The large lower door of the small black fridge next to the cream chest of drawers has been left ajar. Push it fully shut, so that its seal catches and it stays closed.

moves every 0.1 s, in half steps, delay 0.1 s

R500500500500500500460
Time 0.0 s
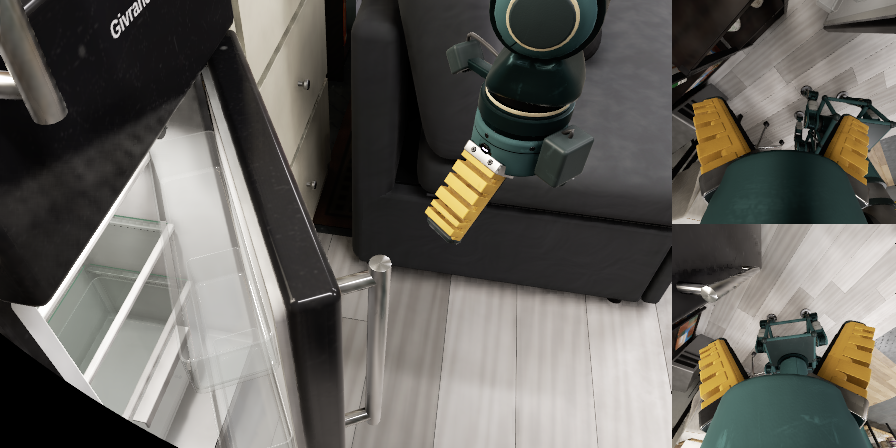C547 R534595344500600500584500554087e580480320 L459620269500600500584500554087e480491250

R502502506502498503460
R504508514505492508460
R505516530511488517500
R502524544517482523500
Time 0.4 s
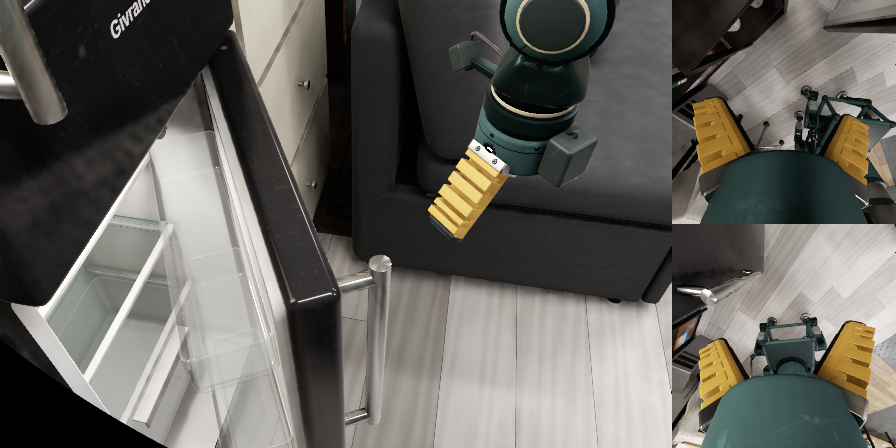C547 R535596346495600503582502557084e581480320 L459620269500600500584500554087e480491250

R491530550518480524460
R483532551519480526460
R470532547519478526463
R463528542520478528500
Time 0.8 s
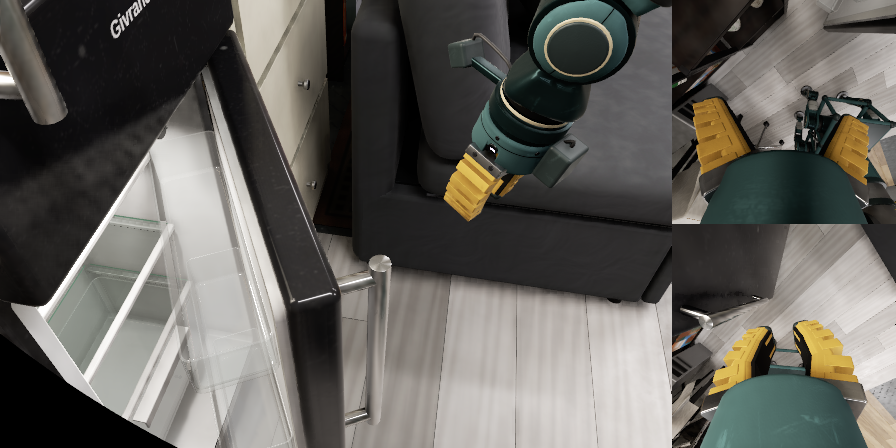C547 R532603357476596514572508569010e583484326 L459620269500600500584500554087e480491250

R457526537518480529500
R451526531517480527500
R447526529519478526500
R444524523520478528500
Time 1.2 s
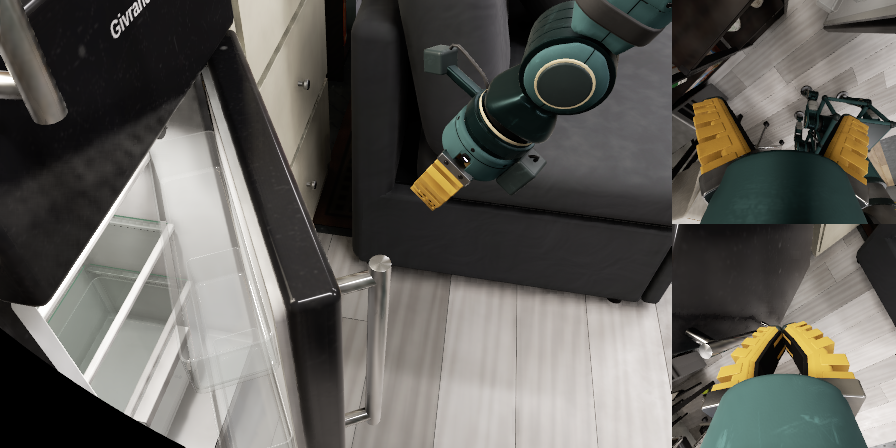C547 R522609365455587521557511581000e582492332 L459619269500600500584500554087e480491250

R443520519520480528500
R441518516519480526500
R438516511519478526500
R438514506518478529500
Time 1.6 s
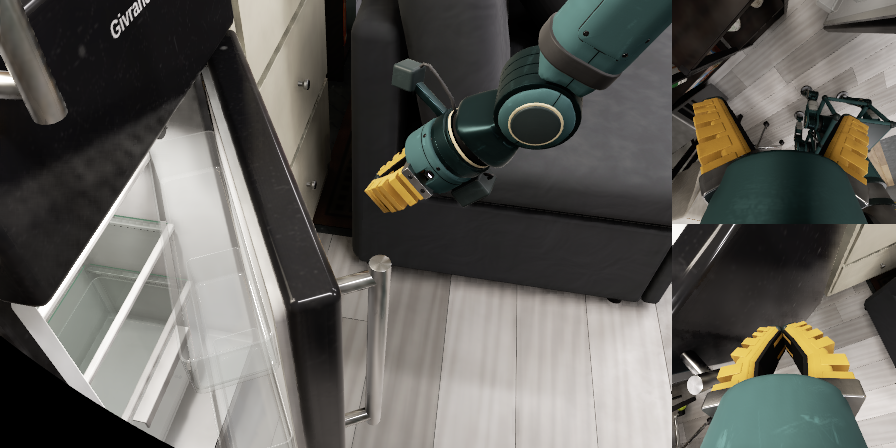C547 R509613369435572523541508591000e578503337 L459619269500600500584500554087e480491250

R443510500517480527500
R453506497519480526500
R466502495517482523500
R480502494510488515500
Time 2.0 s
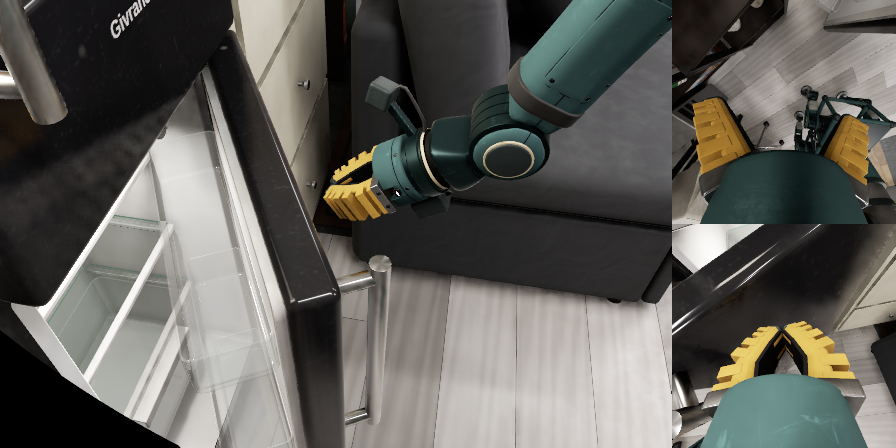C547 R498615369419555520526502597000e576514340 L459620269500600500584500554087e480491250

R489500497505494508500
L500500500
hold
hold
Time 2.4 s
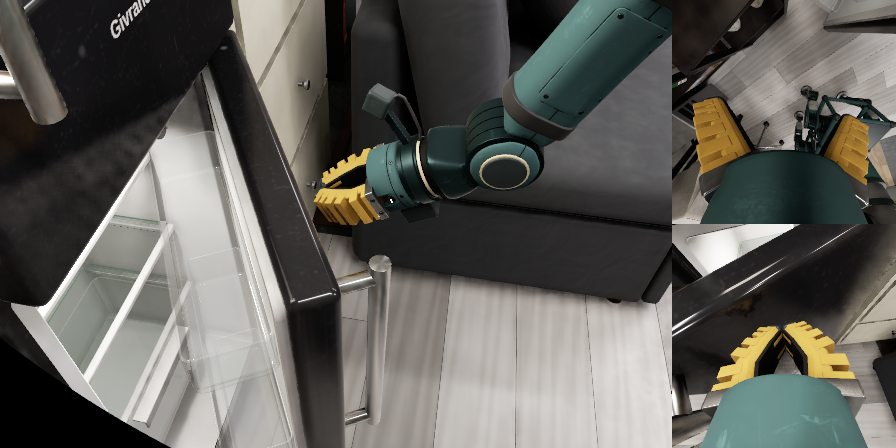C547 R496615369415550519521500598000e575518340 L459620269500600500584500554087e480491250

R489500497
R477500493500502500500
R468500487500504500500
R462500484499506498500e467504474
R444500479500508500500e455508462
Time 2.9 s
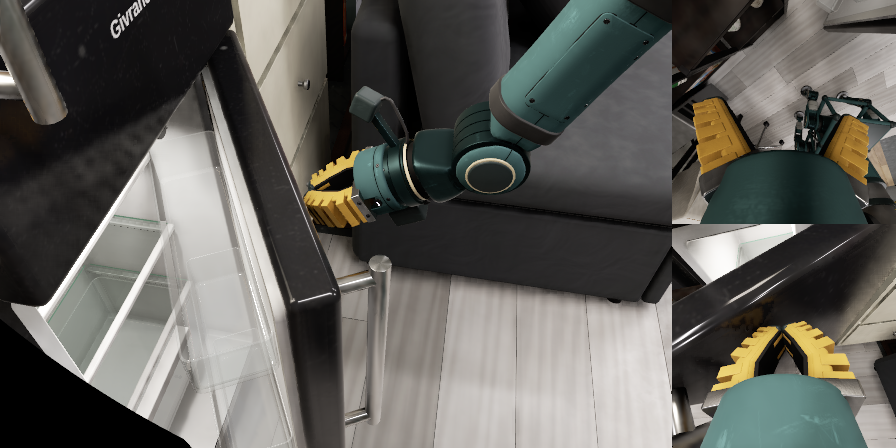C547 R492615367416550520523500597000e573519339 L459619269500600500584500554087e480491250

R427500475500508500500
R417500474500508500500
R418500478500510500500
R424500484500510500500
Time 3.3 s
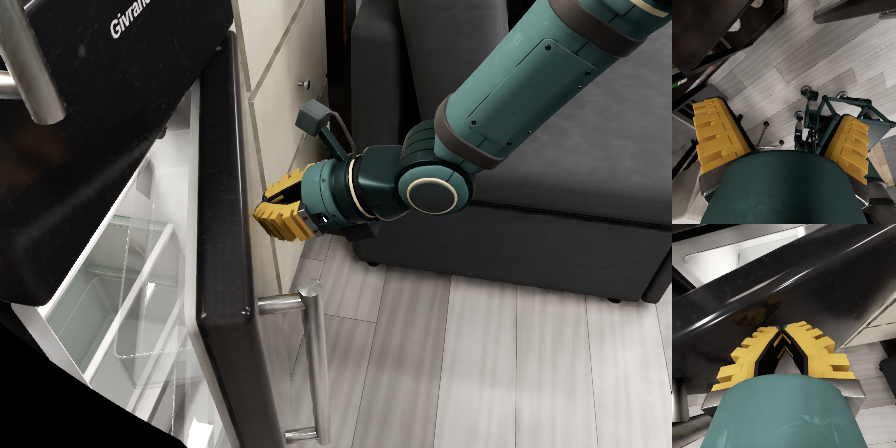C547 R478615363417550525529500596000e563522330 L459620269500600500584500554087e480491250

R431498489500508500500
R442498494500506500500
R448500497500506500500
R457500499
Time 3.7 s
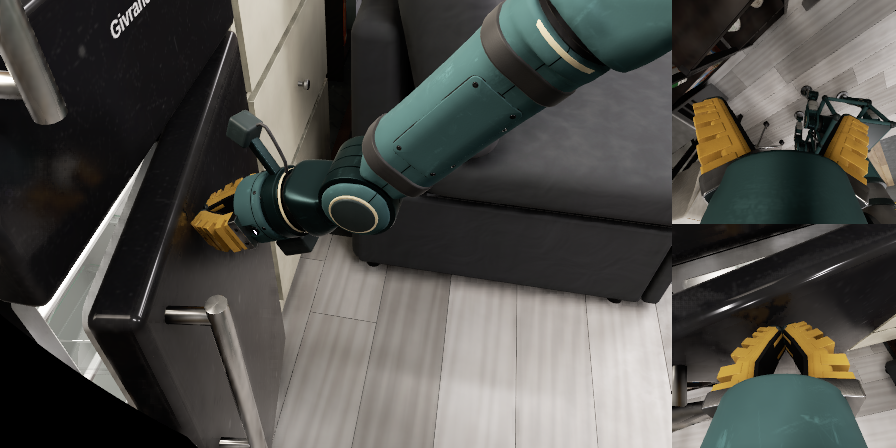C547 R463615361419550530535500594000e555529322 L459619269500600500584500554087e480491250

R464500499500504500500
R469500500
R474500500501502502500
R481500503
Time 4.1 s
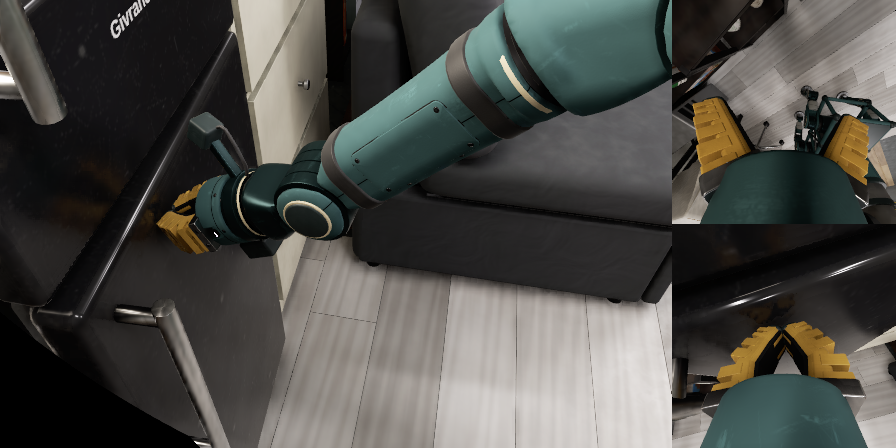C547 R455615361420551532538500593000e552535318 L459619269500600500584500554087e480491250

R485500502500502500500
hold
R497500499
hold
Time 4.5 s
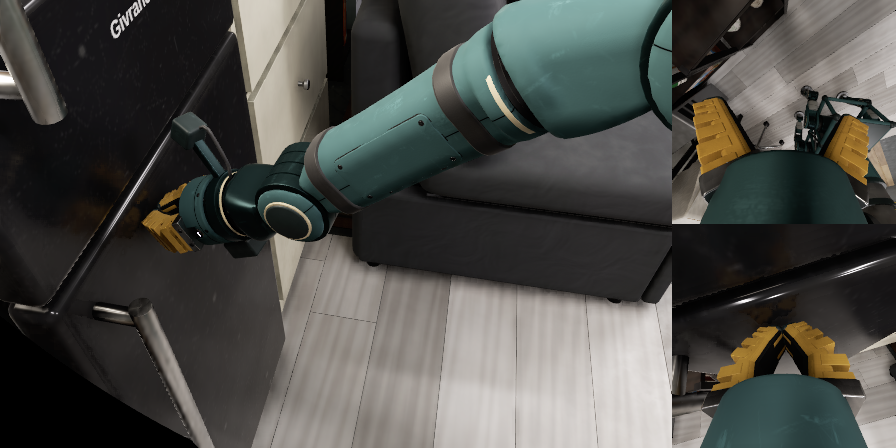C547 R452615361420550533539500592000e551539316 L459619269500600500584500554087e480491250

hold
R511498495
R529494489500500500540
R553488483500500500540
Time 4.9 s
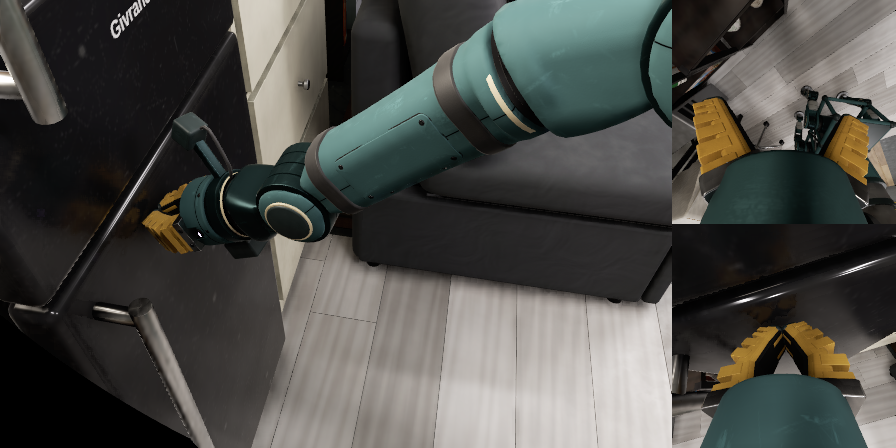C547 R452615361420550533539501592000e551537316 L459620269500600500584500554087e480491250

R573484478500500500540
R581484475500500500540
R583484474500500500540
R575486476500500500540
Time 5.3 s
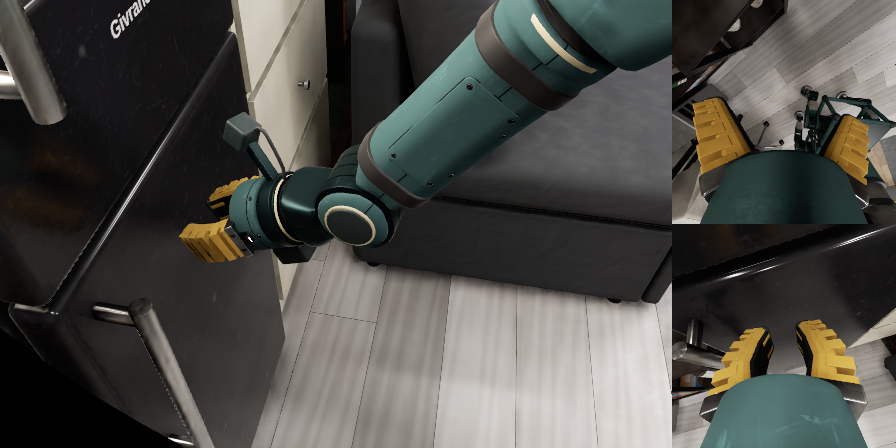C547 R467612356420550534539500592040e553521317 L459620269500600500584500554087e480491250

R561488481500498500531
R541492486e508472497
R525496491499500498500e503482493
R513498494
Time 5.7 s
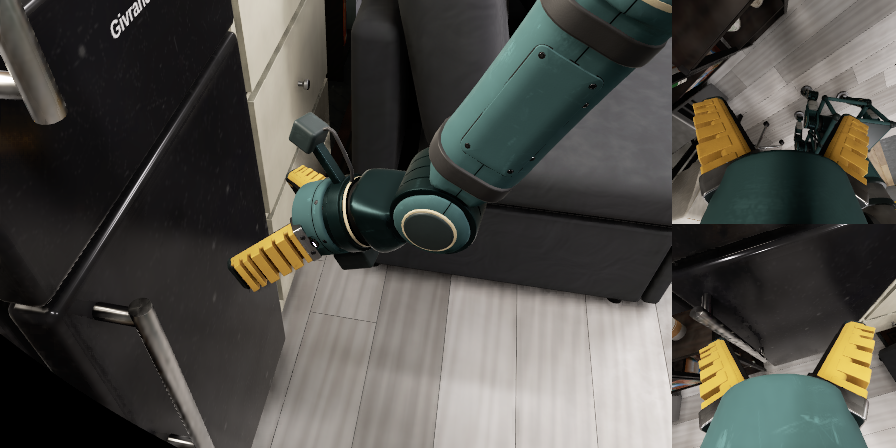C547 R480609352420550533538501592087e556511318 L459619269500600500584500554087e480491250

hold
hold
hold
hold
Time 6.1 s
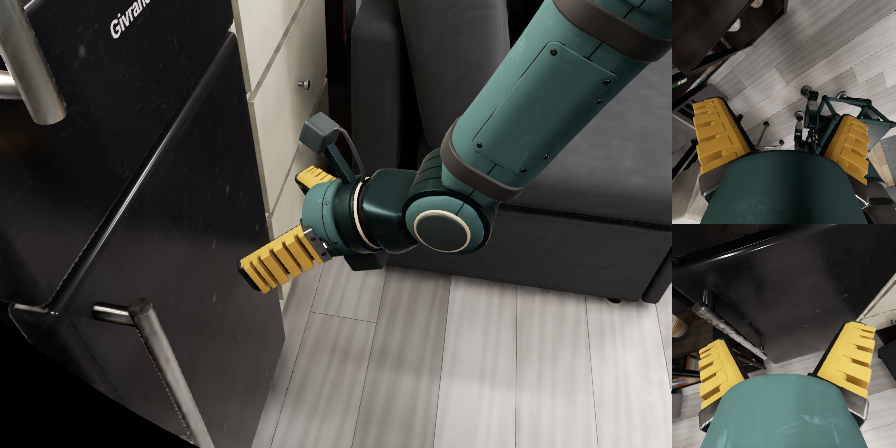C547 R482609351420550533539501592087e557510317 L459619269500600500584500554087e481491250

hold
hold
hold
hold
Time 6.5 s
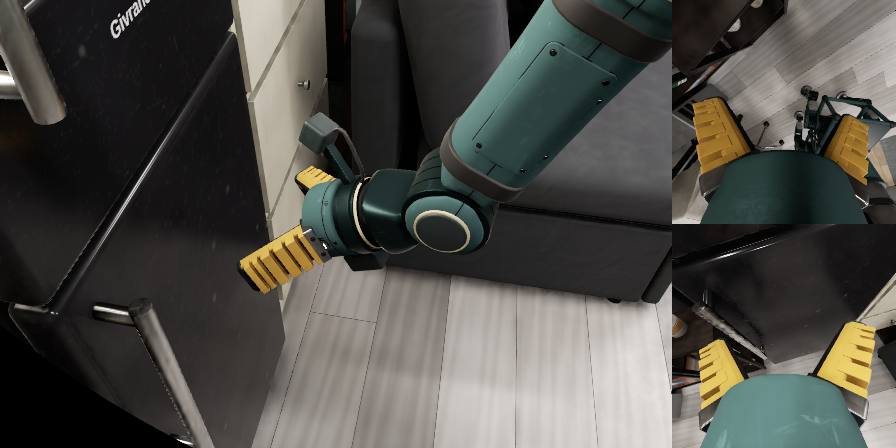C547 R482609351420550533539501592087e557510317 L459619269500600500584500554087e480491250

hold
hold
hold
hold
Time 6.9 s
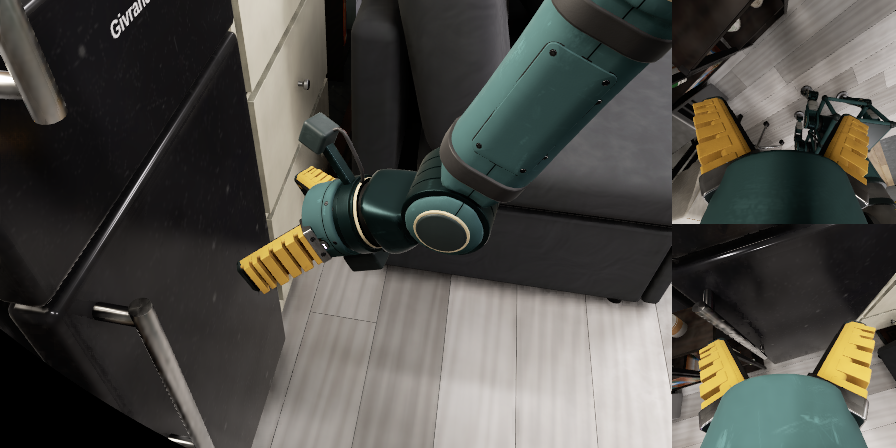C547 R482609351420550533539501592087e557510317 L459620269500600500584500554087e480491250

done
